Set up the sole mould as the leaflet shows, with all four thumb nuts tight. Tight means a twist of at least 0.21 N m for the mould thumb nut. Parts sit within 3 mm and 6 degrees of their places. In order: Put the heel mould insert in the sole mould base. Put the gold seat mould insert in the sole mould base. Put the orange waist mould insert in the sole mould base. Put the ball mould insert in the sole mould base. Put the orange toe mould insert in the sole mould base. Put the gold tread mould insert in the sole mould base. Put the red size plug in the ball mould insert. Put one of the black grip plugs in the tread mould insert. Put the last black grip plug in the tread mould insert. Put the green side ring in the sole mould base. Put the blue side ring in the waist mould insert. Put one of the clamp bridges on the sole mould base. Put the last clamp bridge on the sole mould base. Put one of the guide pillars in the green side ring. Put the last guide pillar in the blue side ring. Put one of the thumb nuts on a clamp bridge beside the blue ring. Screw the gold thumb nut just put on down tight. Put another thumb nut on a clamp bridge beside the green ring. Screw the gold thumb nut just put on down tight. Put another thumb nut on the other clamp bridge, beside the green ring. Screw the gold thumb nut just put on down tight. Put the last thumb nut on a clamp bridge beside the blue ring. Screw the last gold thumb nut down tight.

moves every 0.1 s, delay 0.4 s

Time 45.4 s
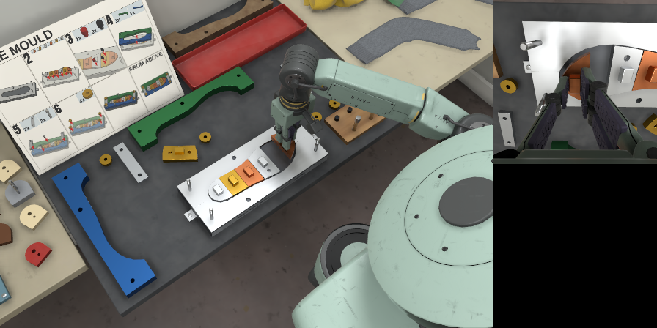C560 R532740404500600500420500440016e615695373

R501501501
R502502502
R502503502
R502503502
hold
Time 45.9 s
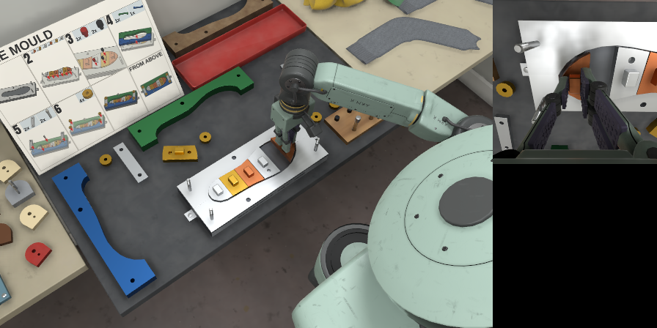C560 R532743404500600500420500440016e616697373

R501500501
hold
hold
R501501501500501500517
hold
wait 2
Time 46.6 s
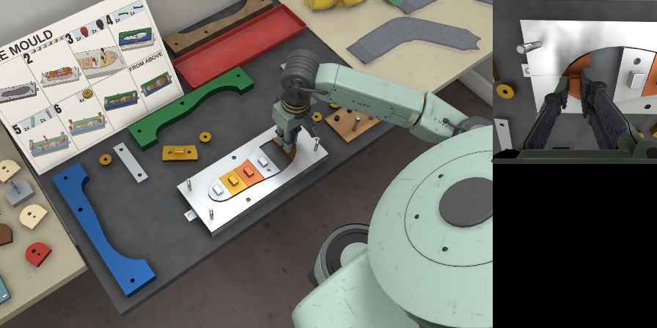C560 R533744405500600500420500440016e616698372

hold
hold
hold
hold
R500489500
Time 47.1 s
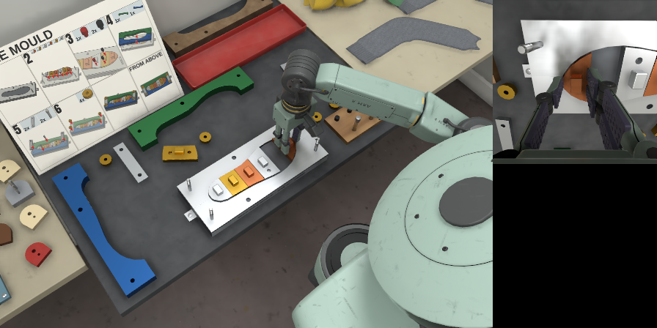C560 R533744405500600500420500440033e616698372

R499477500
R496470500500504500500
R489470500500510500506
R473477499500524500500
R458487498500538500500e467467514
R449495497500547500500
R447499496500550500500e458482520
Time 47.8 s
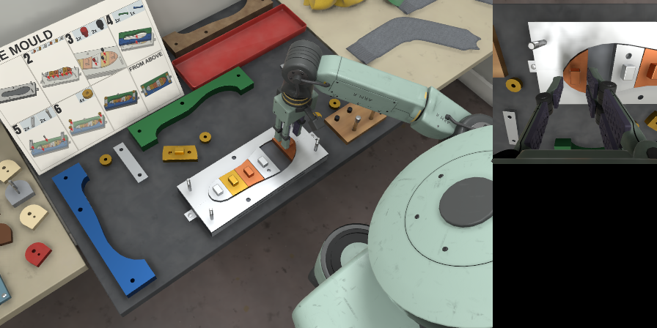C560 R533736405500600500418500442033e615694372

R445503496500551501500e453500526
R444508496500551501500e451504525
R444511496500551501500e450507523
R445512496501551500500e451503517
R448515496501549501500e452503513
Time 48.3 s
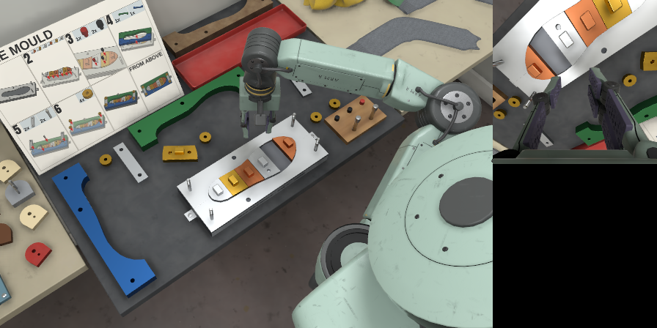C560 R513729405500600500400500500039e597679381

R449517497501547501500e454510512
R458519498500539501500e462509508
R467520498500530501500e470506504
R480518498501519501500
R491515499501510501500
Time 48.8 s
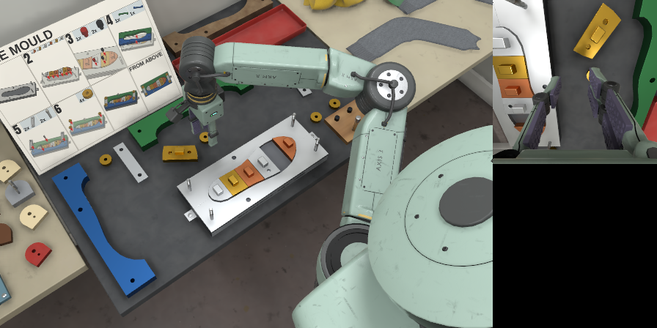C560 R481735403501600500449500586039e570681392

R497509500500504501500
hold
hold
hold
R501507500
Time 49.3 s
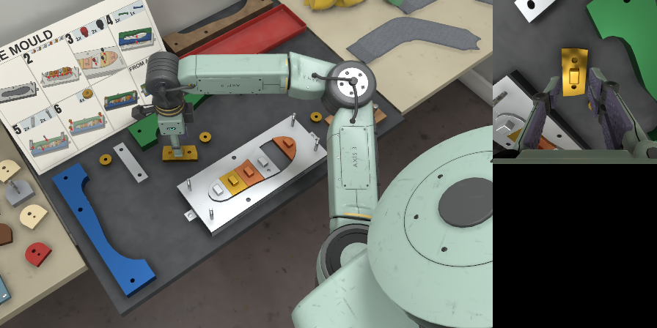C560 R466744402501600500496500600039e556684395

R501514499
R501513499
R501508499500500500468
R501504500
hold
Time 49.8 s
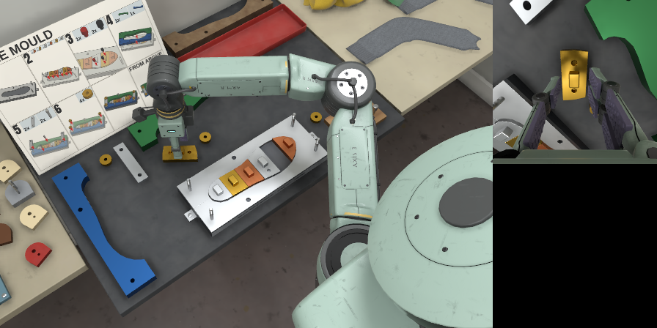C560 R466747402500600500496500600039e556685396

hold
hold
hold
hold
hold
